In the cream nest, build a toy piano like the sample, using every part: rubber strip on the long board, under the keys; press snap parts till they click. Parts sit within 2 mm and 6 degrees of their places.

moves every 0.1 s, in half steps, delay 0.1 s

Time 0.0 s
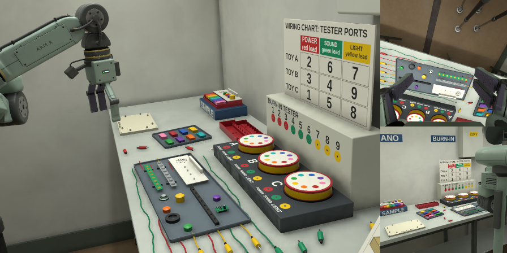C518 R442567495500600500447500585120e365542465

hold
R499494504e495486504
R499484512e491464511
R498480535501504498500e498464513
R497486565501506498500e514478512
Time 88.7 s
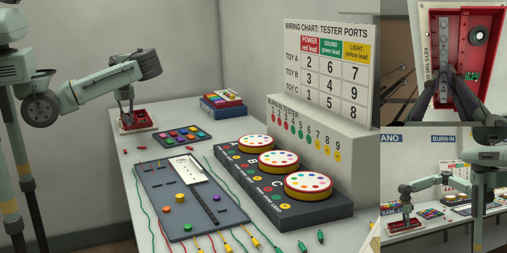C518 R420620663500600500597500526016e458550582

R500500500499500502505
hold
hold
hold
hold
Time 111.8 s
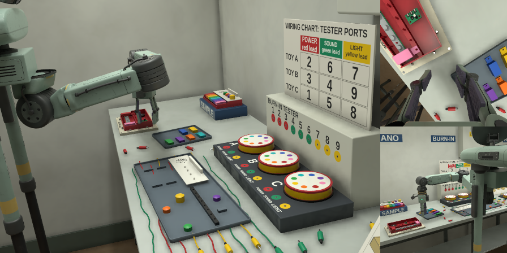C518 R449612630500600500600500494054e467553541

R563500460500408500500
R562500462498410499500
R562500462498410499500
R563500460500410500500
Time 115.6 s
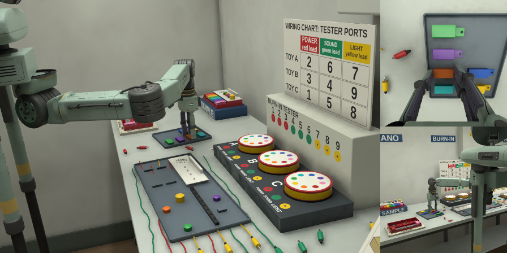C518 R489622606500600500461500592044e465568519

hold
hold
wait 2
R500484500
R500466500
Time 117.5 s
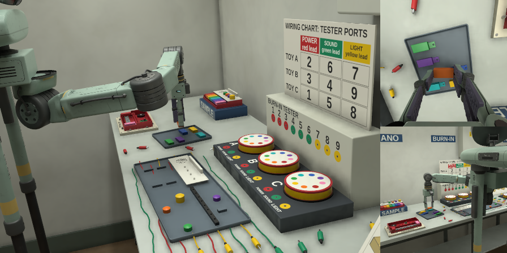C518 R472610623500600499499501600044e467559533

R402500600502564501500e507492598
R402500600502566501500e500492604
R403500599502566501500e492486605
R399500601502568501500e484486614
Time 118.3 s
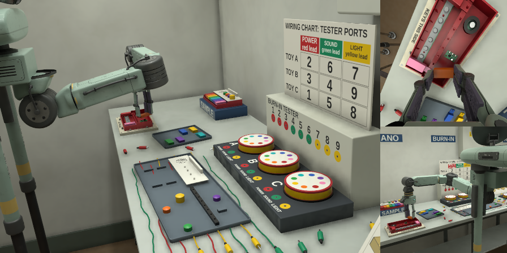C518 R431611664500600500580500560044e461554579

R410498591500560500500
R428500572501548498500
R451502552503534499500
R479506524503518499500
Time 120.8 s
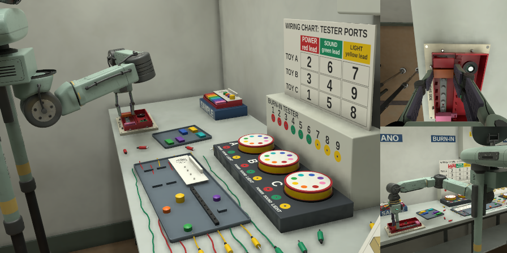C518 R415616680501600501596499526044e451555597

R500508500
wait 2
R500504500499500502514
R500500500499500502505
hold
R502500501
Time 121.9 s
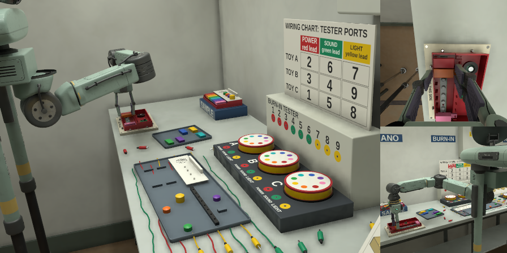C518 R415616680500600500596500526049e451554597

R508482496500496500500
R518492488500488500500
R544498470500472500500
R569500450500456500500
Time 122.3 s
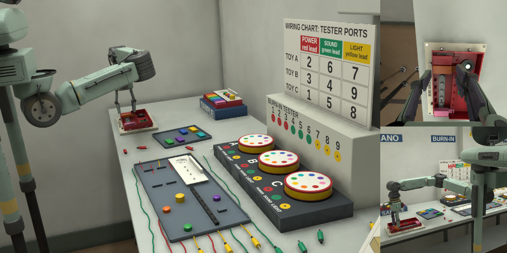C518 R419613678500600500593500535054e453553593

R596500432500440500500
R609500424499430502500
R613500421497428501500
R613500421498428499500
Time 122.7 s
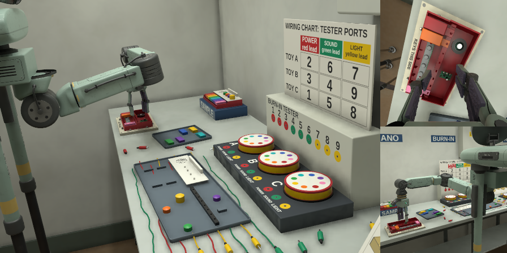C518 R438613665500600501573500569054e462555575

R615500418498426499500
R614500420500426500500
R613500421500426500500
R615500421498426499500
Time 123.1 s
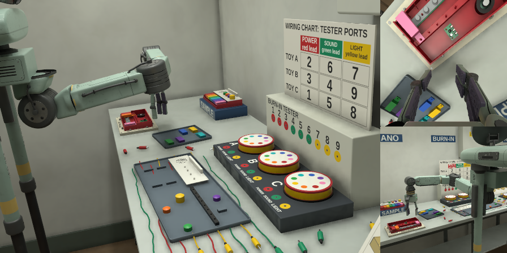C518 R461612648500600501528499596054e467558556

R611500420498426499500
R609502424498428499500
R591502436500440500500
R568504452498456499500
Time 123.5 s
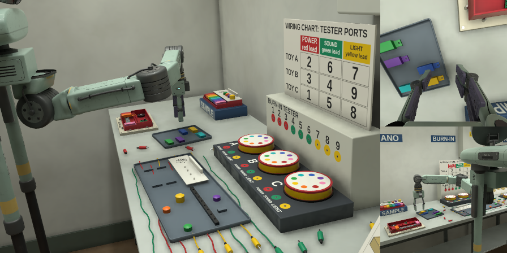C518 R484613632499600500477500597054e468560543

R541512472499472497500
R518518488
R504516498500496500500
R500506500
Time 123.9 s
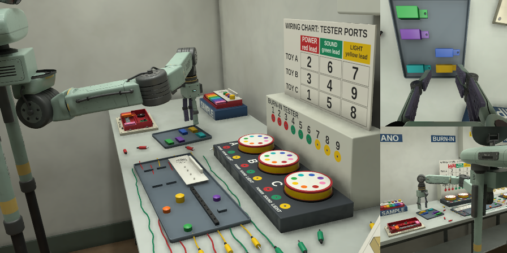C518 R492615627500600500461500592054e468562540

hold
hold
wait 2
R498510503
R497520505
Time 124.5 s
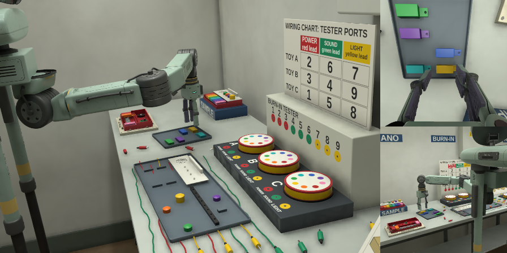C518 R492615627500600500461500592054e468562540

R498526503
R499524502
R500520500
R500514500
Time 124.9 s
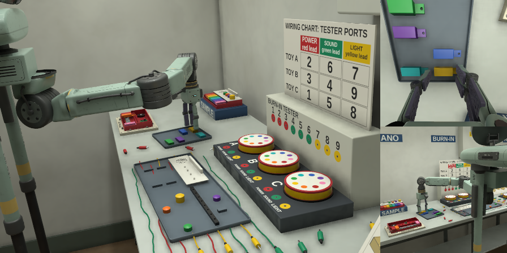C518 R491620628500600500461500592054e468564540

hold
hold
R500498500500502500485
hold
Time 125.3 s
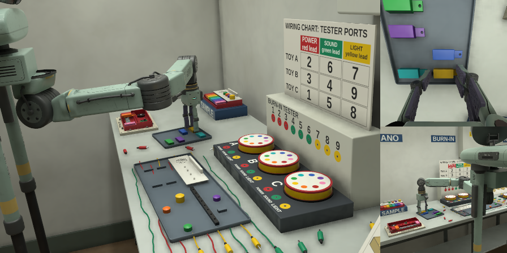C518 R491622628500600500461500592054e468565540

hold
hold
hold
hold
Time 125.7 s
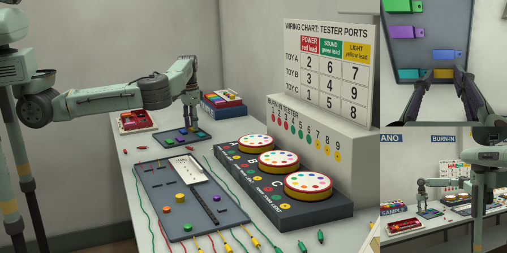C518 R491621628500600500462500592044e468565540

R500502500500500500494
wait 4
R500484500
R500468500
R500454500
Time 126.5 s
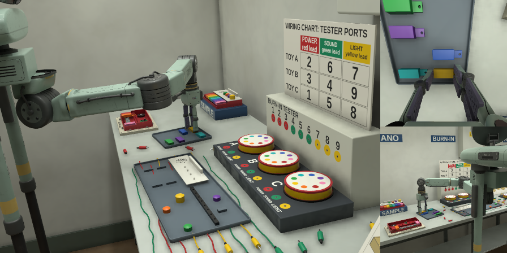C518 R491618628500600500462500592044e468563540

R500456500
R500470500e499490504
R500490500e501502503
hold
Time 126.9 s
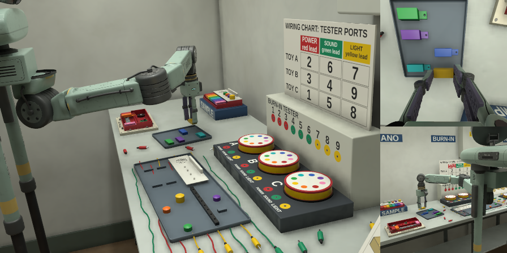C518 R491612628500600500462500592044e468561541

hold
R500514500
R498530499
R499538497
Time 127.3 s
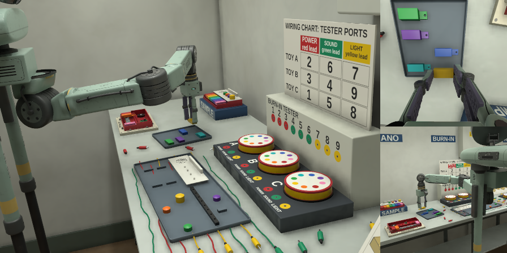C518 R491614628500600500462500592044e468562541

R499534497
R500522500
R500514500
R500508500
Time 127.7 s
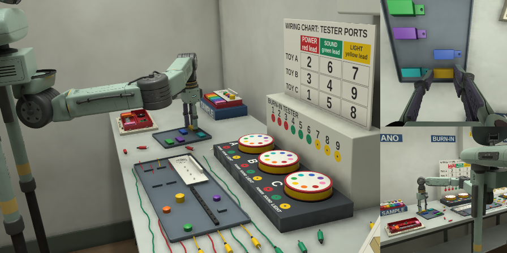C518 R491620627500600500462500592044e468565540

R500502500500500500515
R500500500500500500510
hold
hold
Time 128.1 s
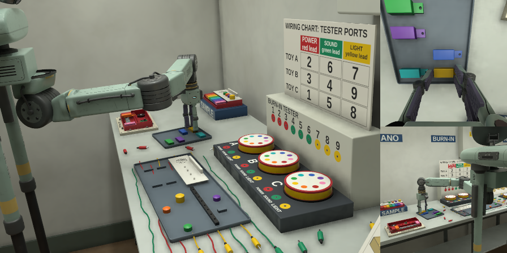C518 R491621627500600500462500592054e468565540

hold
hold
R500494500
R500488500
R501478503
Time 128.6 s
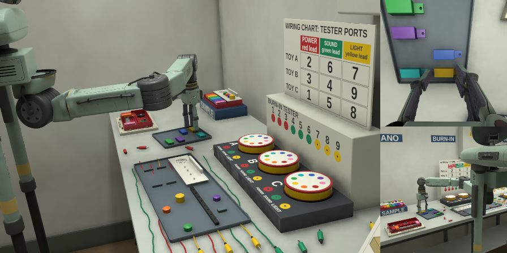C518 R491619627500600500462500592054e468564540

R501472503
R501478503
hold
hold
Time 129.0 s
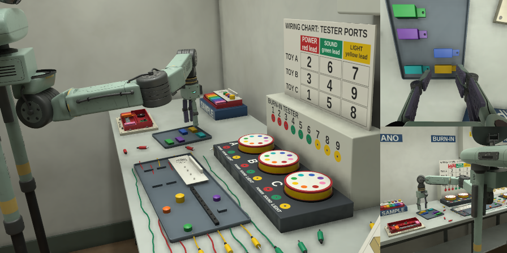C518 R491615628500600500462500592054e468562541

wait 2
R498510499
R498520499
R498526499
R500524500
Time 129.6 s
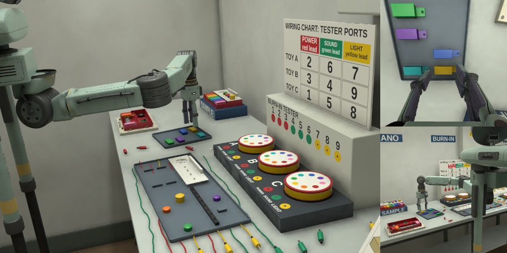C518 R491618628500600500462500592054e468564540

R500518500
R500512500
hold
hold
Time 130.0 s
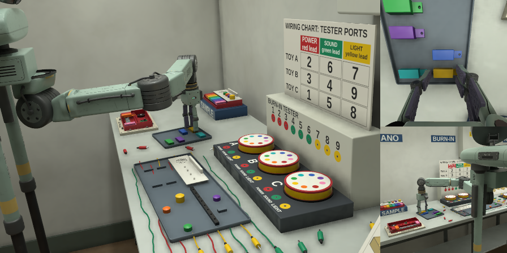C518 R491621628500600500462500592054e468565540

R500500500500500500485
hold
hold
hold
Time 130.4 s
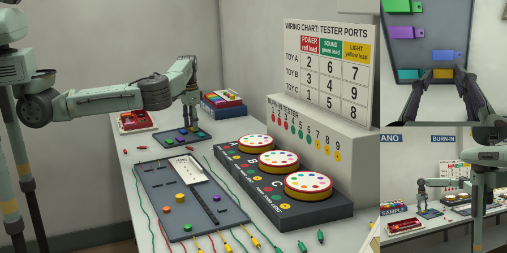C518 R491621628500600500462500592045e468565540

hold
hold
R500500500500500500494
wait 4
R500484500
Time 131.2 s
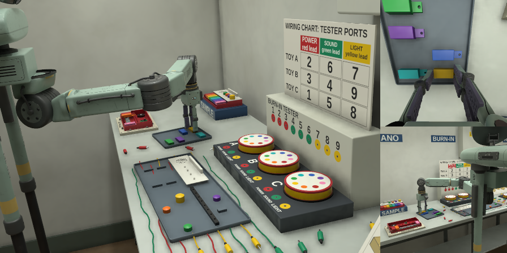C518 R491621628500600500462500592044e468565540

R500466500
R500454500
R500456500
R500470500
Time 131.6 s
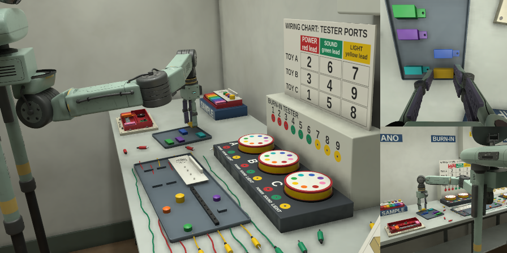C518 R491614628500600500462500592044e468561541

hold
R500500500
hold
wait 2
R500516500
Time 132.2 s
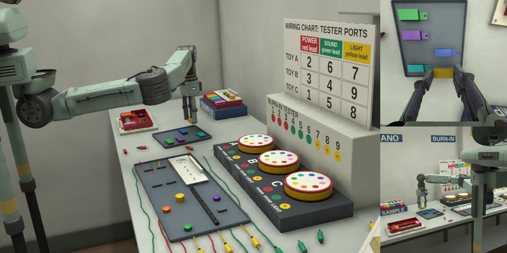C518 R491612628500600500462500592044e468561541

R500530500
R499538497
R499534497
R500524500
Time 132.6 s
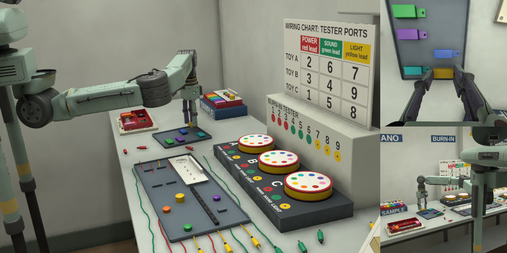C518 R491619627500600500462500592044e468564540

R500514500
R500506500
R500502500500500500515
R500500500500500500510
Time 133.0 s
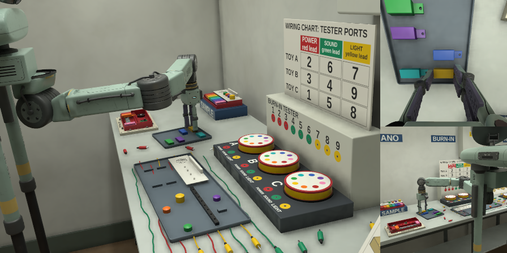C518 R491621627500600500462500592044e468565540

hold
hold
hold
hold
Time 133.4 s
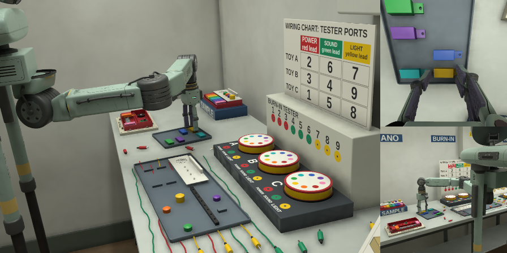C518 R491621627500600500462500592054e468565540

R500496500
R500488500
R501476503
R501470503
R501478503
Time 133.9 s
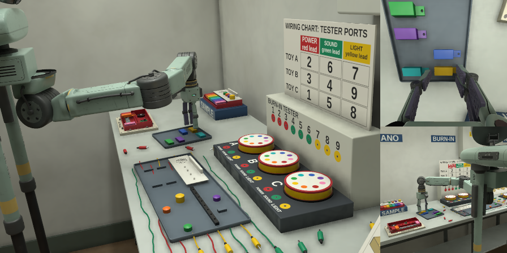C518 R491617628500600500462500592054e468563541

hold
hold
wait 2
R499510497
R499520497
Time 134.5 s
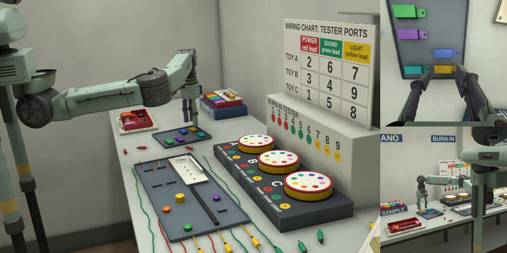C518 R491616628500600500462500592054e468562541

R500526500
R502524501
R500518500
R498512499
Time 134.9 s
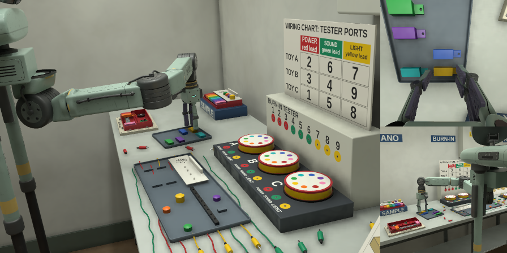C518 R491621628500600500462500592054e468565540

hold
R500502500
hold
R500500500500500500485
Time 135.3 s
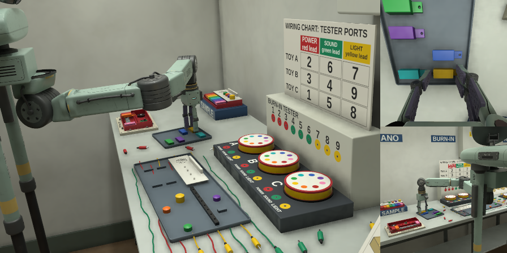C518 R491622628500600500462500592054e468565540

hold
hold
hold
hold
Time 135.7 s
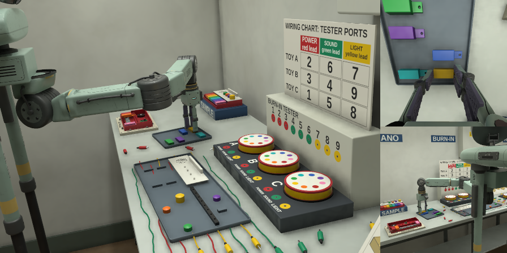C518 R491622628500600500462500592044e468565540

hold
R502500501500500500494
hold
R500500500
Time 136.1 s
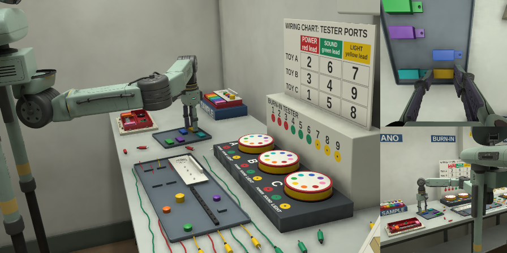C518 R491622628500600500462500592044e468565540

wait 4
R500484500
R500466500
R500454500
R500456500
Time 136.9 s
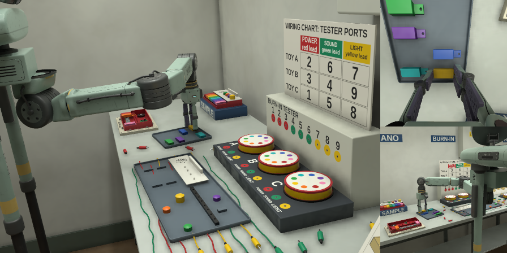C518 R491616628500600500462500592044e468562540

R500470500
hold
hold
hold
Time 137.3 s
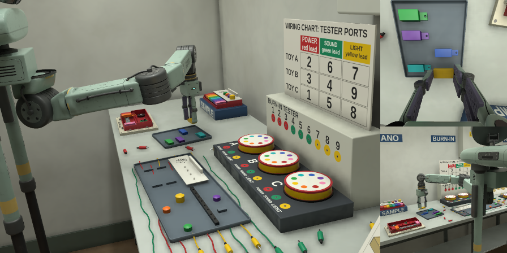C518 R491612628500600500462500592044e468560541

hold
R500516500
R500530500
R501538498
R499536497
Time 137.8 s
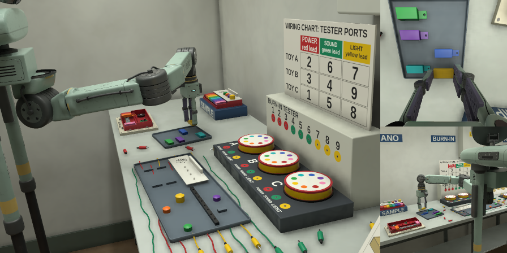C518 R491617627499600500462500592044e468563540

R498524499501500498500
R500516500
hold
R500502500500500500515
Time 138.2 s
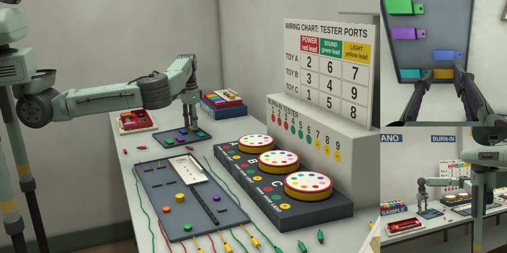C518 R491621627500600500462500592044e468564540

R500500500500500500510
hold
hold
hold
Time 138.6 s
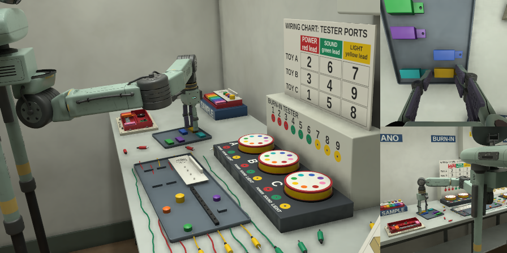C518 R491621627500600500462500592054e468564540

hold
R499494502
R499488502
R500476500e501498506
R502470501e499490504
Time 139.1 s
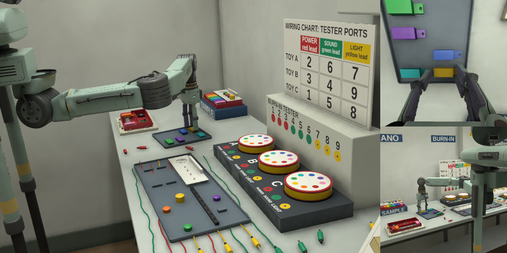C518 R491618627500600500462500592054e468564540

R502478501e499490504
hold
R500498500
hold
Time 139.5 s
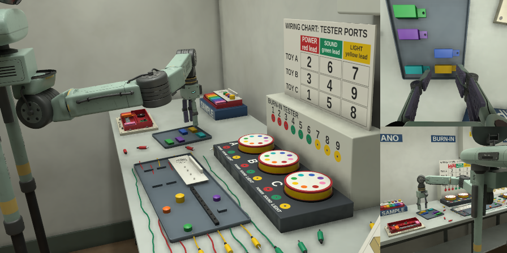C518 R491615628500600500462500592054e468563540

hold
R500510500
R500520500
R501526498
R500524500
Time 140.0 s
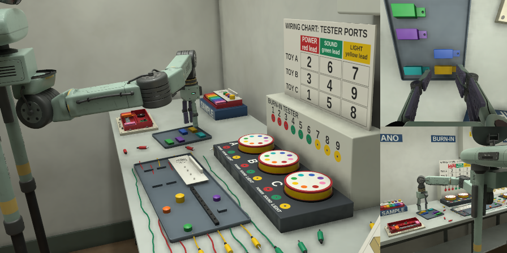C518 R491618628500600500462500592054e468564540

R500518500
R500512500
R500506500
hold
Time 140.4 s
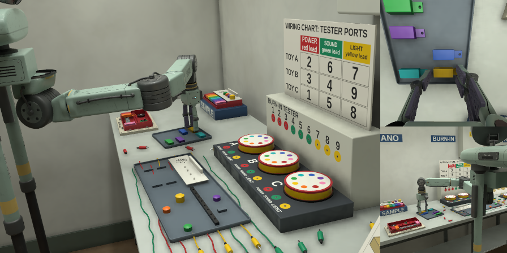C518 R491621628500600500462500592054e468565540

hold
R500500500500500500485
hold
hold
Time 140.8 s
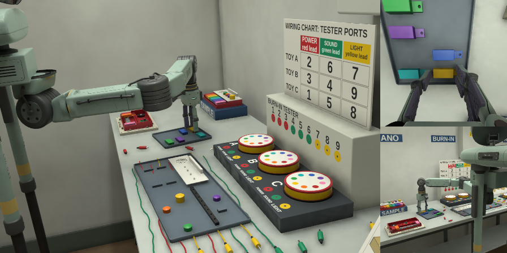C518 R491622628500600500462500592048e468565540

hold
hold
hold
R500500500500500500494
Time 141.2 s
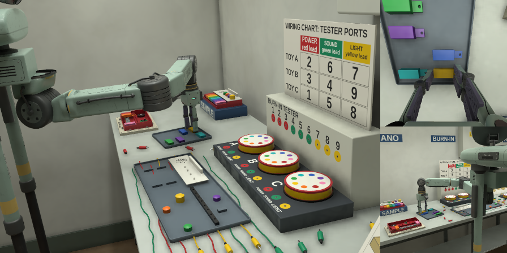C518 R491622628500600500462500592044e468566540

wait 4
R500484500
R500466500
R500454500
R498456499
R500470500
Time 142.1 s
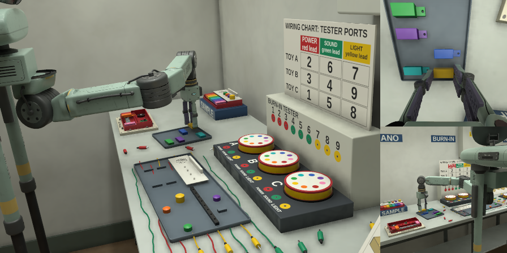C518 R491615627500600500462500592044e468562540

hold
hold
hold
R492494504500504500500
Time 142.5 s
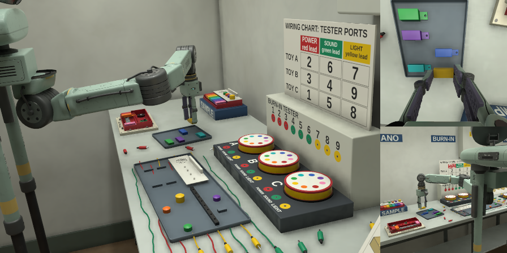C518 R491612627500600500462500592044e468561540

R482488512500512500500
R457490529500530500500
R431496545500546500500
R404500561500562500500
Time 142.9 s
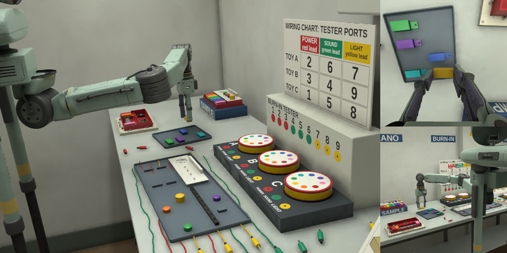C518 R483611633500600500481500598044e468559544

R392500568500570500500
R383500574499576502500
R385500575501578503500
R385500575502578501500
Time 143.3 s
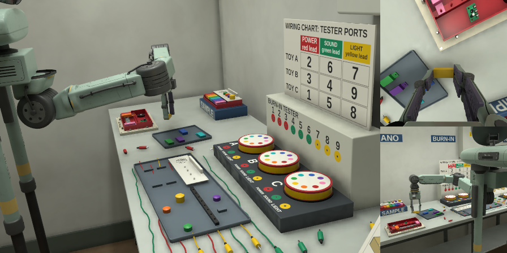C518 R460611648500600500532500595044e467556558

R386500573502576501500e482492584
R382500575500578500500
R385500575500578500500
R387500571502576501500
